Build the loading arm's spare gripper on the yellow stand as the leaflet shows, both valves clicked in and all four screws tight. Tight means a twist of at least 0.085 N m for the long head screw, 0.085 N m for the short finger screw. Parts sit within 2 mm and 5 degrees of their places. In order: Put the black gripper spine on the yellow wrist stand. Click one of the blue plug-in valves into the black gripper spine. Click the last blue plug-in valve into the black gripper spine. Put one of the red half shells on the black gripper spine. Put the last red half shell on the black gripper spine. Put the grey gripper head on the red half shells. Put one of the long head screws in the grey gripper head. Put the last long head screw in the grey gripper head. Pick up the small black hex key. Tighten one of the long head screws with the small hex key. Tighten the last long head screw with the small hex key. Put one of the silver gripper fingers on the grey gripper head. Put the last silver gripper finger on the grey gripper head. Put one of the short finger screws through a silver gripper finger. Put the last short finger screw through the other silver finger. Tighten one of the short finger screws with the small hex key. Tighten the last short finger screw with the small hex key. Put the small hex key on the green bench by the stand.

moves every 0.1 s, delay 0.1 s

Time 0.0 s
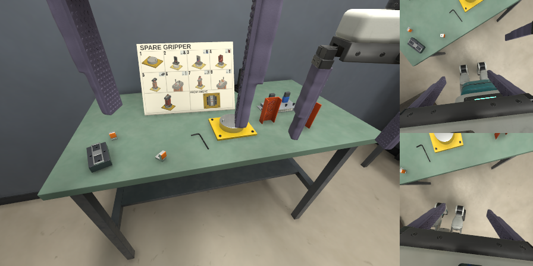C539 R560544300500600500599500483128e615510260 L496522284500600500599500484128e429489290 E510539

hold
R500498500 L500498500
R500494500e500494500 L500494500e500494500
R500487500e500487500 L500487500e500487500
R500482500e500482500 L500482500e500481500
R500477500e499479500 L500477500e501479499
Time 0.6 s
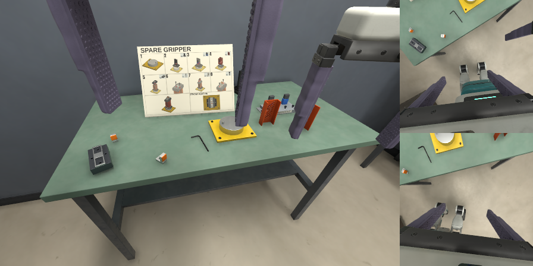C539 R560543300500600500599500483128e614511260 L496521284500600500599500484128e429490290 E510539

R500476500e499478500 L500475500e502478499
R500478500e499479500 L500478500e501479500
R500480500e500480500 L500480500e500480500
R500480500e500480500 L500481500e500480500
R500479500e500480500 L500480500e500480500
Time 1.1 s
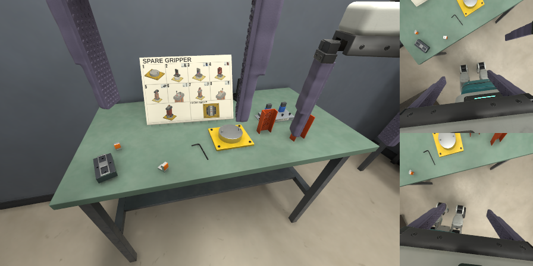C539 R560542300500600500599500483128e614511260 L496520284500600500599500484128e430489289 E510539

R500481500e500480500 L500481500e500480500
R500481500e500480500 L500480500e500480500
R500480500e500480500 L500480500e500480500
R500480500e500480500 L500480500e500480500
R500481500e500480500 L500481500e500480500
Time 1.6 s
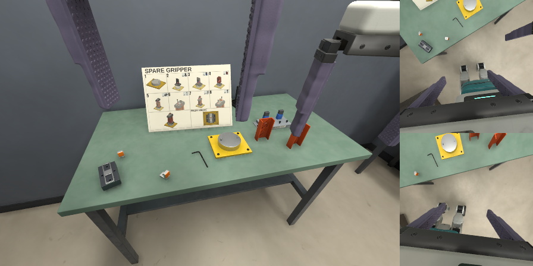C539 R560542300500600500599500483128e614511260 L496520284500600500599500484128e430489289 E510539

R500481500e500480500 L500481500e500480500
R500480500e500480500 L500480500e500480500
R500480500e500480500 L500480500e500480500
R500482500e500481500 L500482500e500481501
R500486500e502483500 L500486500e498483502
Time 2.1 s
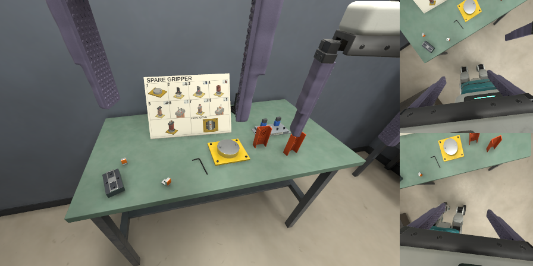C539 R560542300500600500599500483128e614511260 L496520284500600500599500484128e430489289 E510539

R500492500e502489500 L500492500e498488502
hold
hold
hold
hold
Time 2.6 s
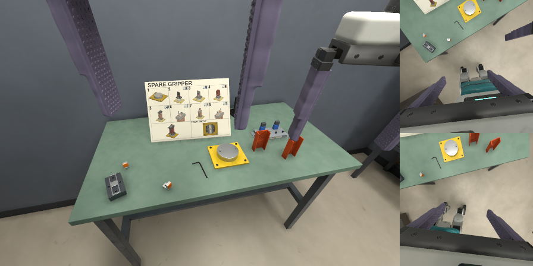C539 R560545300500600500599500483128e615511260 L496522284500600500599500484128e429489290 E510539

hold
E496507
E484527
E469550
E462562
E468552
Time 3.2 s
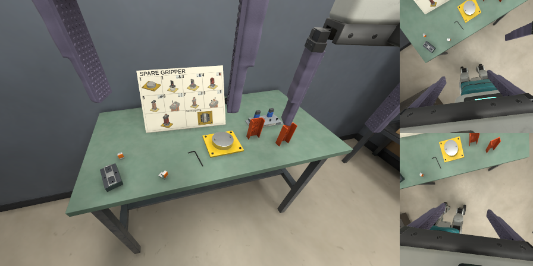C544 R556542304500600500599500489128e613508268 L492520284500600500599500489128e425487287 E506544

hold
hold
hold
hold
hold
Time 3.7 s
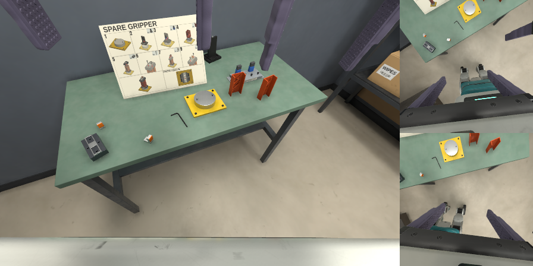C554 R547538312500600500600500500128e607504283 L486516286500600500600500501128e419483281 E500554

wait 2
B503500497
B512500488
B524500477
B535499466
B545498456
L502500501 B553497448
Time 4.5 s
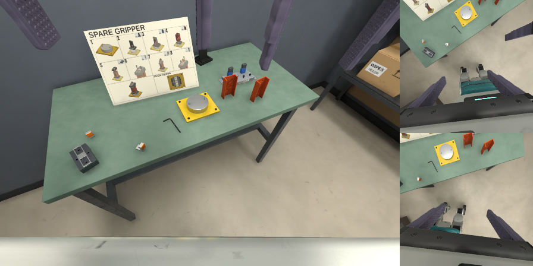C554 R547538312500600501600500500128e607504283 L486516286500600501600500501128e419483281 E500554

R502500501 L502500501 B559497442
B563497438
B565496436
B565496436
B562496438
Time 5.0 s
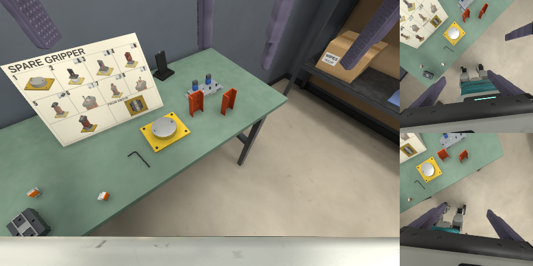C554 R547538312500600501600500500128e608504283 L486516286500600500600500501128e420483281 E500554

B557497443
B551497450
B542498458
B532499468
R499499498 B521500479
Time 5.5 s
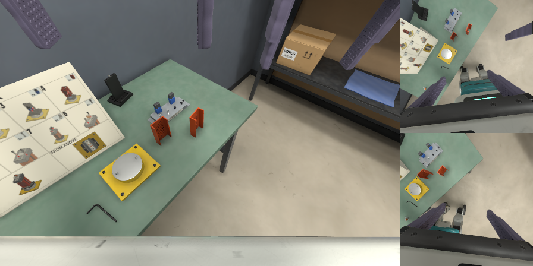C554 R547538312500600500600500500128e607504282 L486516286500600500600500501128e419483280 E500554

B510500491
L498499498 B502500501
B499500510
B500500517
B502500525
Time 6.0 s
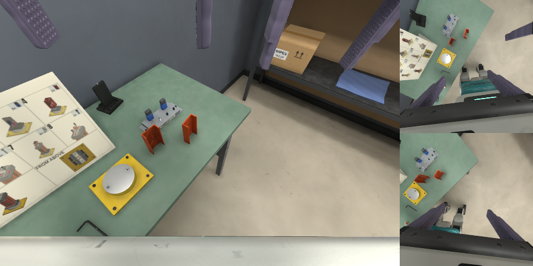C554 R547538312500600500600500500128e607504283 L486516286500600500600500501128e419483281 E500554

R499501502 B503500532
B503500539
B503500546
B503500553
R499500500 B504501559
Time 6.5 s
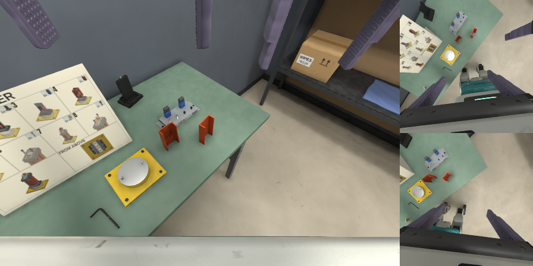C554 R547538313500600500600500500128e607504283 L486516286500600500600500501128e419483281 E500554

L499500500 B504501564
B504500568
B504500572
B505500576
B505500579
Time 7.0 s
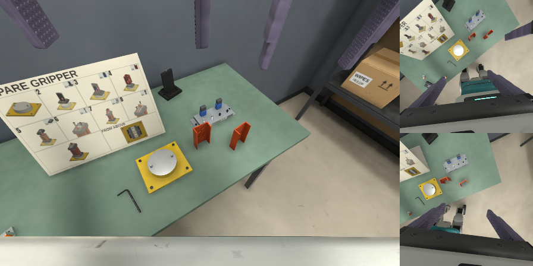C554 R547538313500600500600500500128e607504283 L486516286500600500600500501128e419483281 E500554

B505500581
B504501582
B504501583
B505500583
B505500582
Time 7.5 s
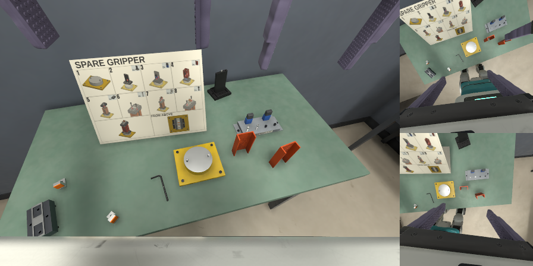C554 R547538313500600500600500500128e607504283 L486516286500600500600500501128e419483281 E500554

B505500580
B505501578
B504501575
B504500571
B504500566
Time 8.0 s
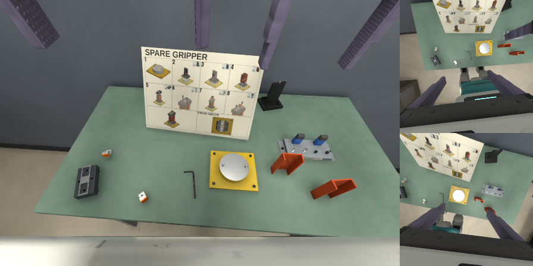C554 R547538313500600500600500500128e607504283 L486516286500600500600500501128e419483280 E500554

B504500561
B503500556
B503500550
B502500544
B502500537
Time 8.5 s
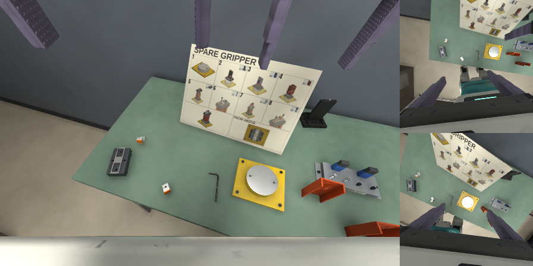C554 R547538313500600500600500500128e607504283 L486516286500600500600500501128e419483281 E500554

B502500529
R501500500 L501500500 B502500521
B501500514
R501500499 B500500507
hold
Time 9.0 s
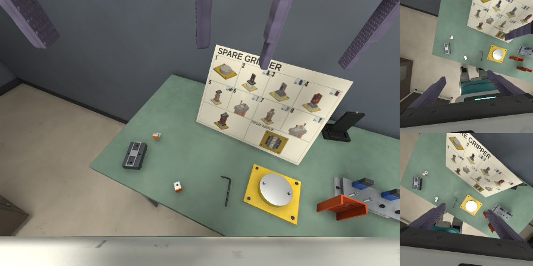C554 R547538313500600500600500500128e607504283 L486516286500600500600500501128e419483281 E500554

hold
hold
hold
hold
R511504504500506500493e508496492
